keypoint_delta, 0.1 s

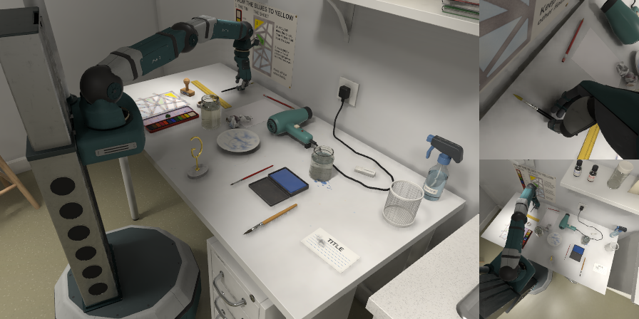R 0 692 1552, -33 83 45, 32 55 -77, 12, tips 15 33 124, 24 60 125, 7 61 125. Base. Camera 717, 0 58 81, 100 -1 0

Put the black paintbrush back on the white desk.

R500475499499498504501503497t500500500i500502500m500500500 B500500500
